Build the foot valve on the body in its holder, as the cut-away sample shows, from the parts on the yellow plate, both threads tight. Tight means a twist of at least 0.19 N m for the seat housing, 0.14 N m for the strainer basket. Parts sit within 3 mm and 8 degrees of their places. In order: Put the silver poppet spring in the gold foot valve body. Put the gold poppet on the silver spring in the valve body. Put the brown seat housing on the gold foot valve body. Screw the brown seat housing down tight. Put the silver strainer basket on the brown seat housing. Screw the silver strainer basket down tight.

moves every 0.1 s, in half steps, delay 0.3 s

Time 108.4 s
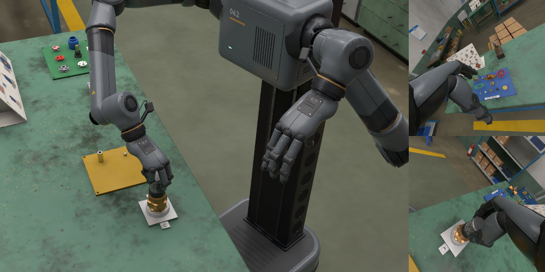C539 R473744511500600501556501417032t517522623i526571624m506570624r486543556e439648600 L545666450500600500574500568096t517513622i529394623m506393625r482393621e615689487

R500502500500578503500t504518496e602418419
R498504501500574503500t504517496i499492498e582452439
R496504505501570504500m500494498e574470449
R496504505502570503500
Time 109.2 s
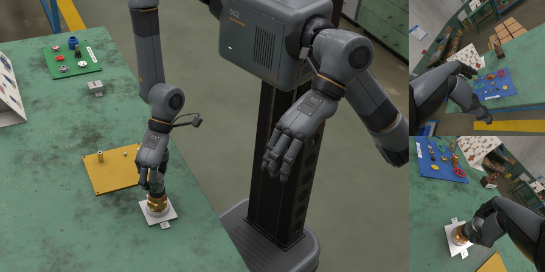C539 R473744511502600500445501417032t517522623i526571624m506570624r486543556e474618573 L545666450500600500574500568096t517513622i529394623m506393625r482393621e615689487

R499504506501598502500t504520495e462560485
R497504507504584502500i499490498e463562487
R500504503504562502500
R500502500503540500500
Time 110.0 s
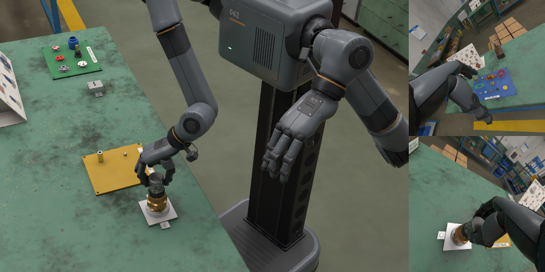C539 R473744510500600499401500511032t517522623i526571624m506570624r486543556e473631566 L545666450500600500573500568096t517513622i529394623m506393625r482393621e615689487

Rt504519496i499490498
R498502501t502511498i499494499m500496499
Rt500502500i500499500m500499500
R498500501502494499500t500499500i500501500m500501500
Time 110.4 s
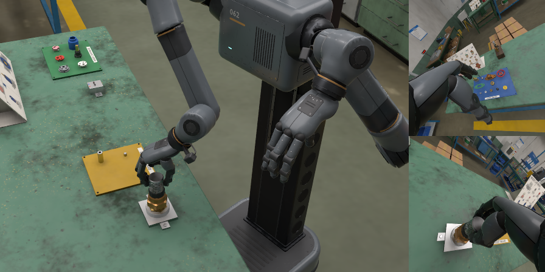C539 R473744510500600499401500512032t517522623i526571624m506570624r486543556e473631566 L545666450500600500574500568096t517513622i529394623m506393625r482393621e615689487

R498500501502488499500t500499500i500502500m500502500
R497500500501478502500t500499500i500502500m500502500
R499498498500462503500t500498500i500503500m500503500
R498500501500442500500t500493500i501507500m500508500r500499503
R500502503500418500500t500491499i501507500m500508500r500499505e440496543
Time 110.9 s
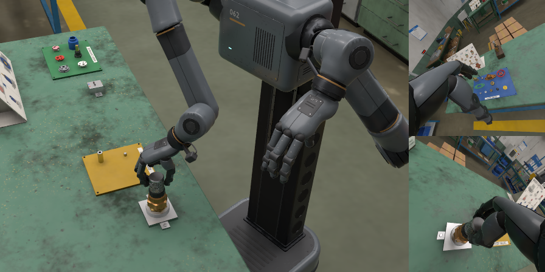C539 R473744510500600500400500503037t516519624i526573624m506572624r486543556e473630566 L545666450500600500574500568096t517513622i529394623m506393625r482393621e615689487

R501500504499400498500t500494500m500506500r500499505e398522571
R501500504499394498500t500498500m500503500r500499506e388536588
R498500504499394498500r500499505
R498500501499394498500r500499504e446506569
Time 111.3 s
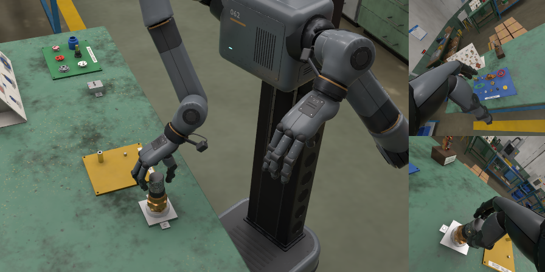C539 R473744510500600500414500449052t516511623i527581624m506580624r487542561e461630575 L546666449500600500573500568096t517513622i529394623m506393625r482393621e615689487

R503500500500394500500
R503500500500394500500
R500500503499392498500r500500501
R495500504499392498500
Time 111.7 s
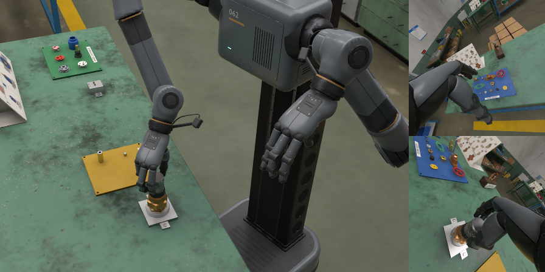C539 R474744510500600500474500403053t516511623i527581624m506581624r487540566e448632589 L545666450500600500574500568096t517513622i529394623m506393625r482393621e615689487

R495502504500394497500
R498500501502394499500
R500500500500392500500e503546470
R500500500499394498500
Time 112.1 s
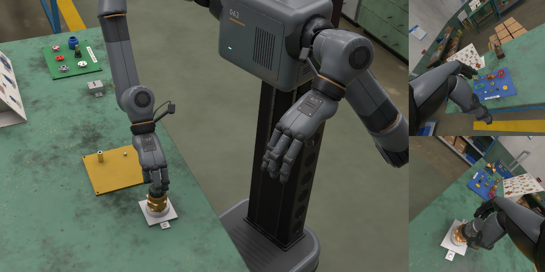C539 R473745511500600500558500419053t516511623i527581624m506581624r487540567e442639596 L545666450500600500574500568096t517513622i529394623m506393625r482393621e615689487

R498500501502394499500
R498500501502394499500
R502500499502394499500
R503500498502394499500
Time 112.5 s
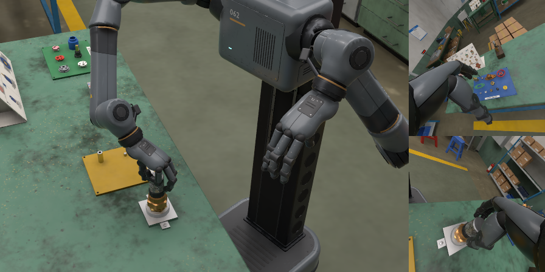C539 R473745511500600500597500474053t516511623i527581624m506581624r487540567e445648587 L545666450500600500574500568096t517513622i529394623m506393625r482393621e615689487

R503498498501392502500
R502498499501392502500
R502498499500394500500e560532450
R502500499500394500500
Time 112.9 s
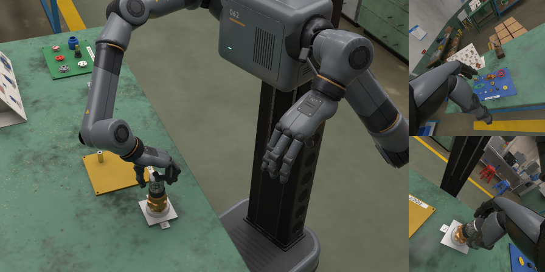C539 R473745511500600500581500559053t516511623i527581624m506581624r487540567e457657572 L545666449500600500573500568096t517513622i529394623m506393625r482393621e615689487

R500500500501394502500
R502500499500394503500
R502500499501394502500e530466483
R502500499501392502500
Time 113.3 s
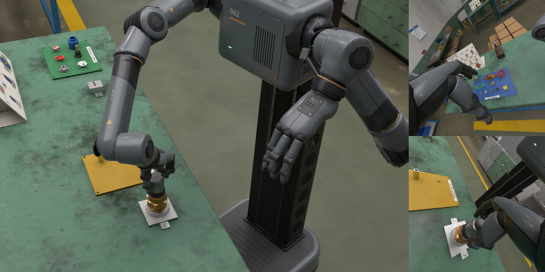C539 R472745511500600500526500597053t516511623i527581624m506581624r487540567e468659563 L545666450500600500573500568096t517513622i529394623m506393625r482393621e615689487

R502498499500392500500e509450499
R500496497500394500500
R500498500500396500500e486454515
R500500500500396500500
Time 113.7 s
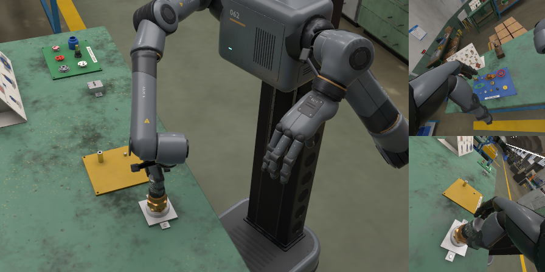C539 R473745511500600500441500581053t516511623i527581624m506581624r487540567e472650561 L545666449500600500574500568096t517513622i529394623m506393625r482393621e615689487

R502500499500402500500
R500500500498418501500
R501500502500440500500
R501500502500462500500
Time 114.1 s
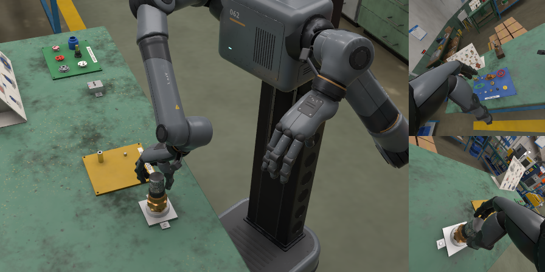C539 R473745510500600500404500527053t516511623i527581624m506581624r487540567e470639565 L545666450500600500574500568096t517513622i529394623m506393625r482393621e615689487

R500500500500480500500
R500500500500492500500
hold
hold
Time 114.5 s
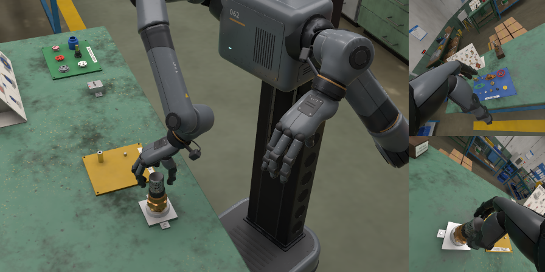C539 R473745511500600500400500494053t516511623i527581624m506581624r487540567e468634567 L545666450500600500574500568096t517513622i529394623m506393625r482393621e615689487

Rt500505500i500495500m500496500
Rt500511500i499490500m500490500
Rt501503500i500499500m500499500
Rt501509499i500496500m500497500r500500498
Rt500502500i500497500m500497500r500499500
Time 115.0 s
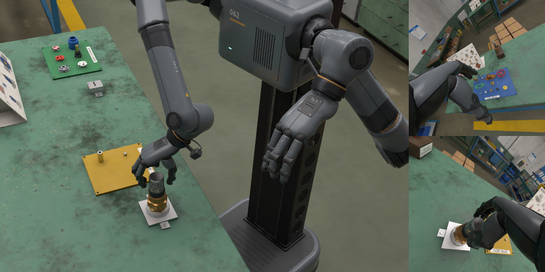C539 R473745511500600500400500493040t516518624i526575624m506575624r487540567e468634567 L545666450500600500574500568096t517513622i529394623m506393625r482393621e615689487

Rt500503500r500500501
Rt500497500i500496500m500496500r500500501
Rt500506499i500498500m500499500
Rt501516497i500494499m500495498r500500497
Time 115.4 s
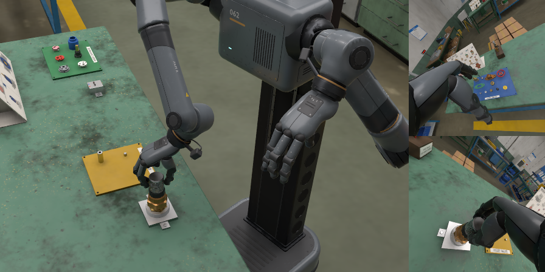C539 R473745510500600500400500494037t517519624i526572625m506572624r487540567e468634567 L545666450500600500574500568096t517513622i529394623m506393625r482393621e615689487

Rt502524494i499490497m500492497
R498500501500504500500i499489497m500492497r500500497
R498500501500514500500t502523494i499487497m500490497r500500497
R498500501500528500500r500500497
R498500501500548500500r500500497
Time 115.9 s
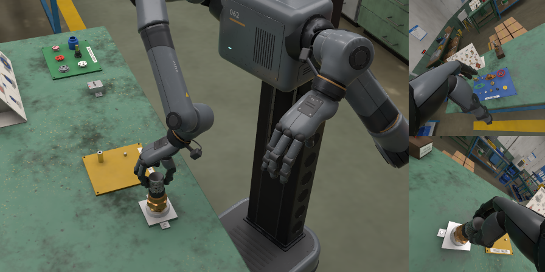C539 R473745511500600500400500494033t516522623i526572624m506571624r487540564e468634567 L545666450500600500574500568096t517513622i529394623m506393625r482393621e615689487

R498500501500570500500t503522494r500500497
R498502501500588500500
R498502501500600500500t504522495i499489498r500501497
R498502501500604500500
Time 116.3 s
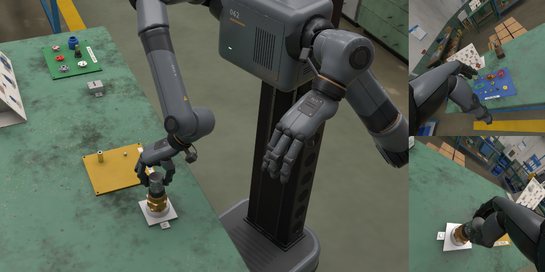C539 R473745511500600500402500521032t516522623i526571624m506571624r487540561e469640565 L545666450500600500573500568096t517513622i529394623m506393625r482393621e615689487

R498502501500606500500t504521495m500492498
R498502504500606500500t503519496i499490498r500501499
R498502504500606500500t503518496m500493498
R500502503500606500500t502517496i499491498m500494498r500501499
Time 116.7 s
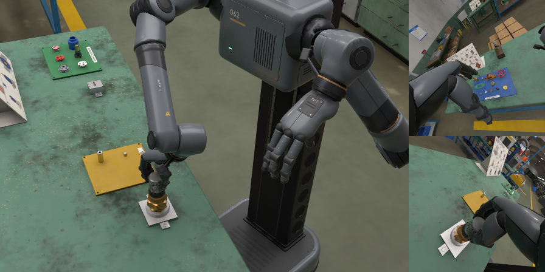C539 R473745511500600500442500581032t516522623i526571625m506570624r487541558e470653562 L545666449500600500573500568096t517513622i529394623m506393625r482393621e615689487

R500502503500606500500t502516497i499492498
R498502501499608498500m500495499
R498502501499606498500
R500502503500606500500e437504553
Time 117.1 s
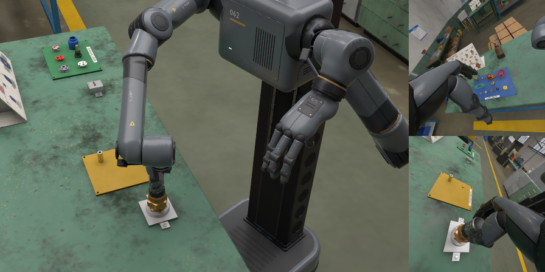C539 R473745511499600500517500599033t516521623i526571625m506570624r486542557e466664564 L545667449500600500574500568096t517513622i529394623m506393625r482393621e615689487

R500502503500608500500
R500502503499608498500
R500502503499608498500
R500502503499606498500e440476588
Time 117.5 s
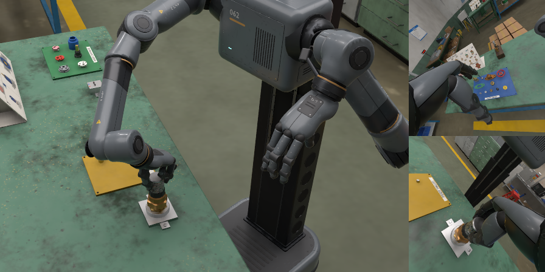C539 R473745511499600501582500558033t516521623i526571624m506571624r486542556e454665575 L545666449500600500574500568096t517513622i529394623m506393625r482393621e615689487

R500502503498606501500
R501502502498608501500t504515497m500494498
R501502502497608500500
R501502502497608500500
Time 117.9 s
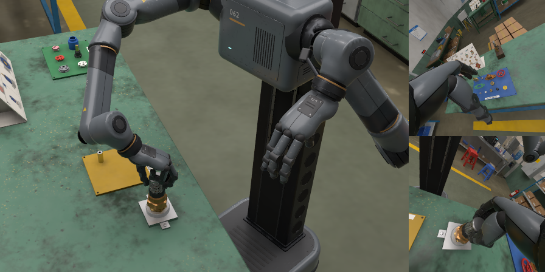C539 R473745511500600501598500483033t516522623i526571625m506571624r486542556e441661592 L545666450500600500574500568096t517513622i529394623m506393625r482393621e615689487

R503502500500606500500t503516496i499491498
R507502500499606498500t503517496i499490498m500493498
R506502501497598500500t503519496
R501500502498582501500t503521495i499489498m500492498
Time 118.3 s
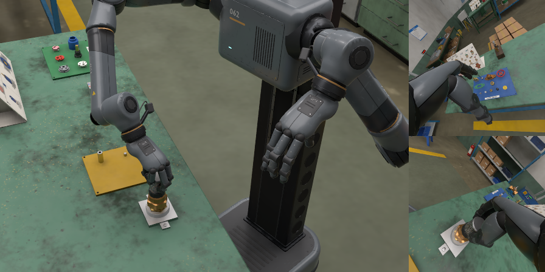C539 R473745511500600501548501412033t517522623i526571624m506570624r486542556e439647599 L545666450500600500574500568096t517513622i529394623m506393625r482393621e615689487

R498500501500568503500t503522495e590430430
R498500501500560503500t503520495m500493498e565464453
R498502504500572503500t504519496e573472450
R498502501501588502500t504518496i499490498m500494498
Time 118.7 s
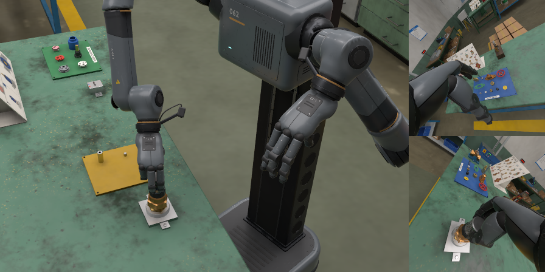C539 R474745510502600500493500400032t516522623i526571625m506570624r486542556e457624582 L545666450500600500574500568096t517513622i529394623m506393625r482393621e615689487

R498502501502590503500t504517496m500495498e601478442
R500502500501578504500i499491498e559498462
R501502502501560504500t503516497m500496499e517512483
R501502504502542503500e494518492
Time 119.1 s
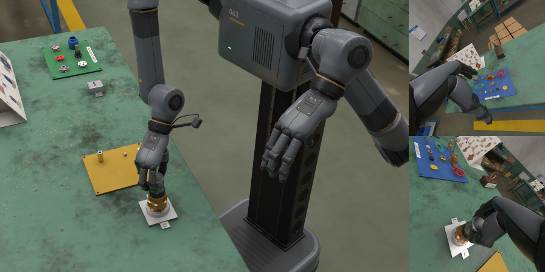C539 R473745510503600499441501420032t517521623i526571625m506570624r486542556e474619572 L545666450500600500574500568096t517513622i529394623m506393625r482393621e615689487

R498502504501526502500e488516497
R500502503501514502500e486514501
Rt506516497i499492498
R500500500501502502500
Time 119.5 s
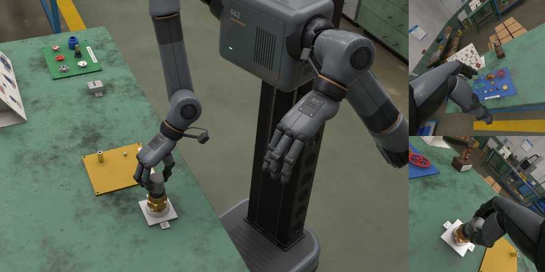C539 R473745510501600499414501449033t515522623i526571625m506570624r486542556e475621569 L545666450500600500574500568096t517513622i529394623m506393625r482393621e615689487

hold
Rt507516497
hold
R500500500500504500500t508525493i499487497m500490497e494506499
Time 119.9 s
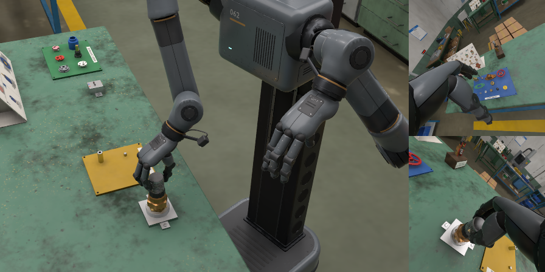C539 R473745511501600500412500452033t515521623i526571624m506570624r486542556e474622570 L545666450500600500574500568096t517513622i529394623m506393625r482393621e615689487

R500502500500508500500t508530491i499484496m500488496e488510501
R500502500500514500500t508532490i498483496m500487496e483516500
R500500500500520500500e478522501
R499500498500526500500e476528500
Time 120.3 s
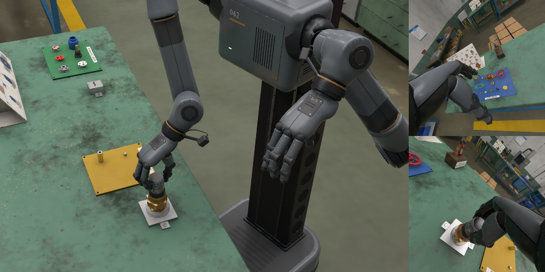C539 R473745511500600500411500454032t515522623i526571624m506570624r486542556e472623570 L545666450500600500574500568096t517513622i529394623m506393625r482393621e615689487

R499502498500528500500i498482495
R499502498501530502500
R499502498501532502500
R500502500500532500500
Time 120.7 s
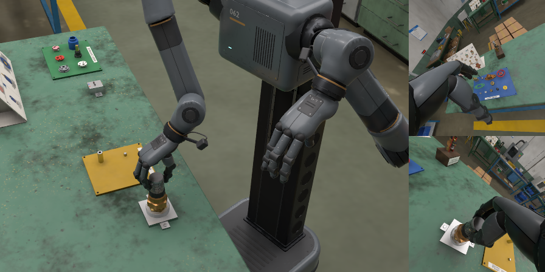C539 R473745511500600499406500467031t515522623i526571625m506569624r486542556e468627570 L545666450500600500574500568096t517513622i529394623m506393625r482393621e615689487

R498502501500532500500t512533489i499484495m500487495
R498502501500528500500
R498502504500522500500
R497500507500516500500t515533489m500485495
